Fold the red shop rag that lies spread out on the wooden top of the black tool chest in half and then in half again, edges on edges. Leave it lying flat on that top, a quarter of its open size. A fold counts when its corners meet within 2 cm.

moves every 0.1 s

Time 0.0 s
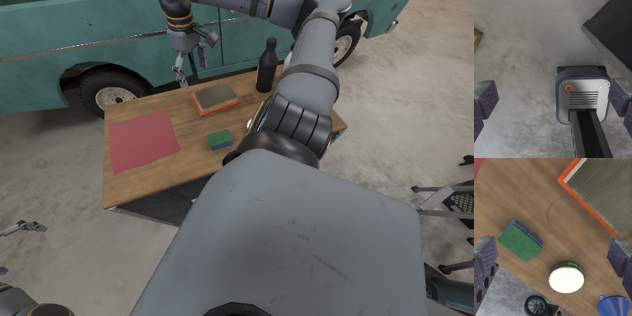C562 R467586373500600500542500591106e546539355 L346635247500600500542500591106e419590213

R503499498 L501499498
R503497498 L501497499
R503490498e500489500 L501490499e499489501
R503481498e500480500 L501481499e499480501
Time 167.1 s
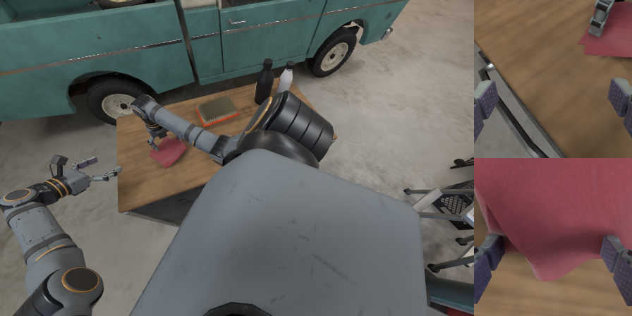C562 R421657354497600500418497443096e494612316 L378638318529555579594499466106e427590227

hold
hold
hold
R501497499501500501500
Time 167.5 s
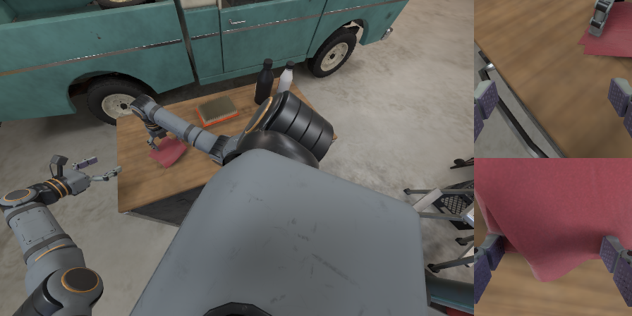C562 R421657354497600500418498443096e494612315 L378638318529555579594499466106e427590227

R501493499502500501494
R502488500502498501500
R503484500502494500490
R505479501502489500486
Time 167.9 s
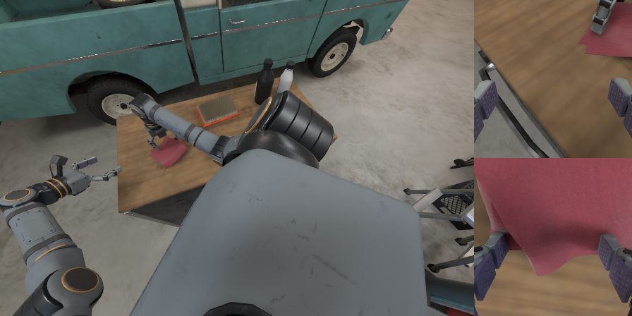C562 R421655354496600502418498442091e495612315 L378638318529555579594499466106e427590226

R506475502502486500487
R507475503502485500500
R506478503502487499500
R504485502501491499500
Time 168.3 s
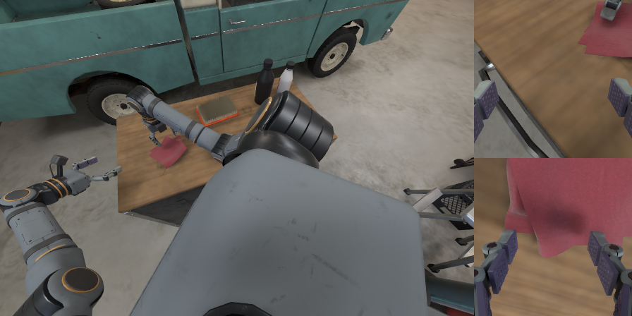C562 R423647355496600504429500430073e496612317 L378638318529555579594499466106e427590226

hold
hold
R501498498
hold
hold
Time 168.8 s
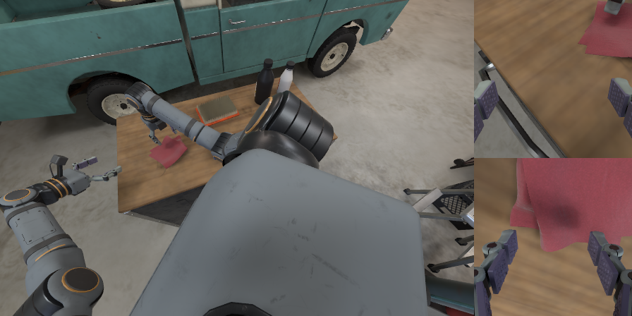C562 R423645355497600504432501427073e496611317 L378638318529555579594499466106e427590226

R500500503500498501480
R499501508501497501461
R499502511501495501500
R499504512501495501461
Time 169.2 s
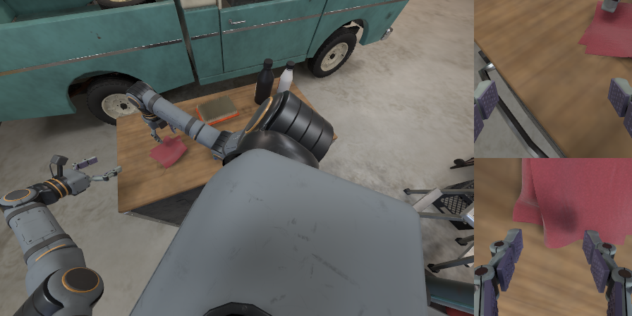C562 R423646358496600504435500424057e496611319 L378638318529555579594499466106e427590226

R500506508
R500508504501498501479
R501508500
R502507499501500500496
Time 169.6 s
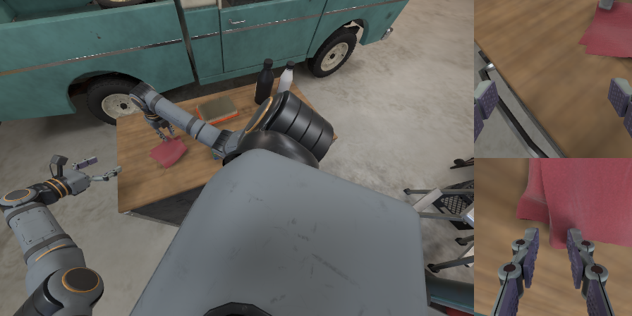C562 R423649360495600505436500423030e496610319 L378638318529555579594499466106e427590226

R501506499
R501506500500500500496
R501506500
R501506500
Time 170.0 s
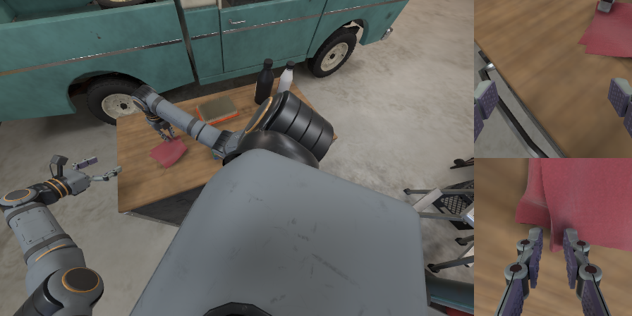C562 R423651360495600505437501423022e496611319 L378638318529555579594499466106e427590226

hold
hold
hold
R501500498500500500496
R501502499500500500491
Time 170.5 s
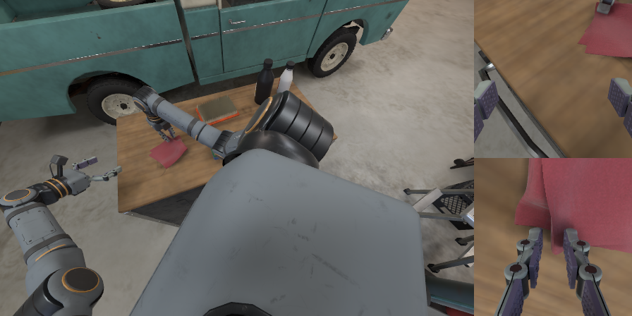C562 R423652360495600505437500423021e496611319 L378638318529555579594499466106e427590226

R502502499
R502502500500500500496
hold
R502501500500500500497
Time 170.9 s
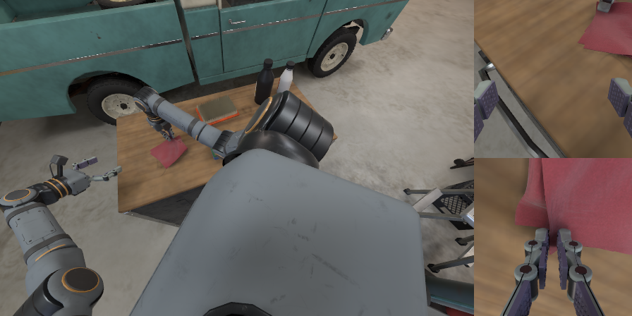C562 R423653361495600504437500423009e497611319 L378638318529555579594499466106e427590226

R502501500
hold
hold
R502501499
hold
R502502499
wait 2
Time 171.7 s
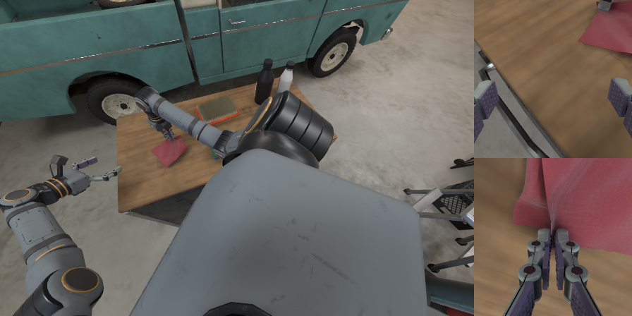C562 R423653361495600504437500423003e497611320 L378638318529555579594499466106e427590227

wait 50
R502500500
R502499500
R502497500
R502496500
R502496500
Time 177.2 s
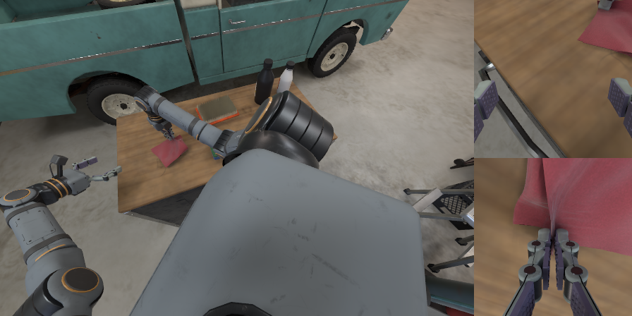C562 R424653361495600504437500423003e497611320 L378638318529555579594499466106e427590226

hold
hold
hold
R503493498501503500500
R506489498501506500500
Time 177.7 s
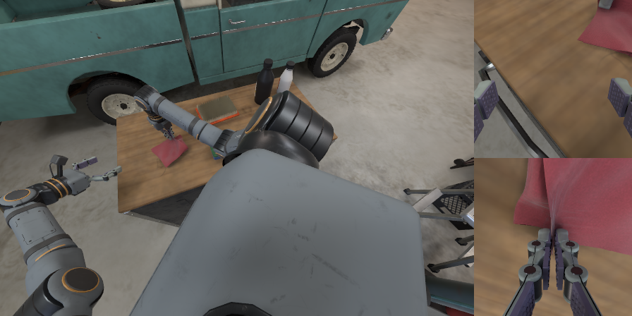C562 R424652361495600505436500423003e497611320 L378638318529555579594499466106e427590226

R510486499500511500500
R513487500500515500500
R514491502500517500500
R513495502500517500500
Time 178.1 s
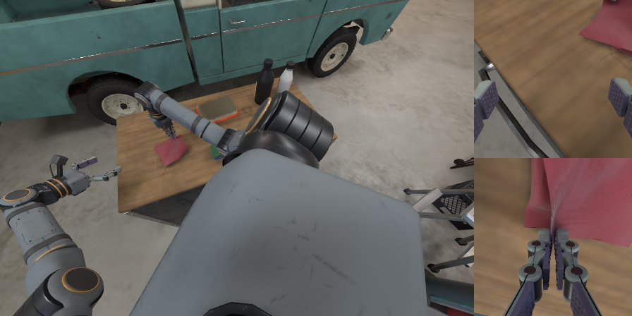C562 R427648361496600506426500433003e500611321 L378638318529555579594499466106e427590226

R510497502500513500500
hold
hold
hold
